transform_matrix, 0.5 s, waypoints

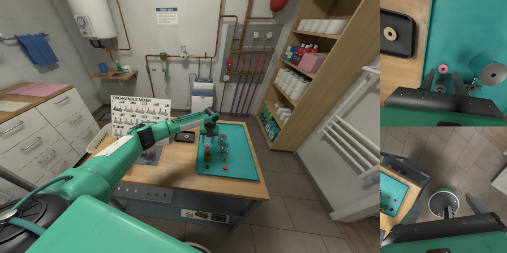R 420 -422 1142, 0 0 -100, -57 -82 0, 110. L 705 117 870, -1 1 -100, 27 -96 -1, 46. Base. Camera 135 28 1478, 71 26 -65, 35 -94 0
right matrix: 0.822 -0.570 0.002 0.420 -0.570 -0.822 0.003 -0.422 0.000 -0.004 -1.000 1.142; gripper: 0.110
left matrix: 0.962 0.273 -0.007 0.705 0.273 -0.962 0.006 0.117 -0.005 -0.007 -1.000 0.870; gripper: 0.046
base: 0.000 0.000 0.000

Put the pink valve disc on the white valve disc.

right matrix: 0.822 -0.570 0.002 0.420 -0.570 -0.822 0.002 -0.422 0.001 -0.003 -1.000 1.142
left matrix: 0.962 0.272 -0.004 0.706 0.272 -0.962 0.004 0.120 -0.003 -0.005 -1.000 0.839
